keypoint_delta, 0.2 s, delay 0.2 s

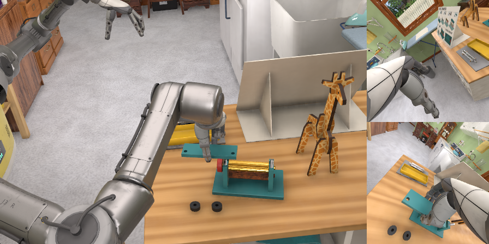R 14 604 778, 1 100 0, 20 0 98, 40, tips 14 23 134, 26 79 135, 6 79 135, -11 47 60. L -256 492 1343, 0 100 0, -98 0 -17, 104, tips 9 10 133, 25 -112 135, 6 -113 135, -11 -113 131. Camera 758, -5 55 83, 100 8 0

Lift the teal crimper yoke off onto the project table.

R454508472501501515495501486t500520495i499490498m500490497r500500500 L500500500
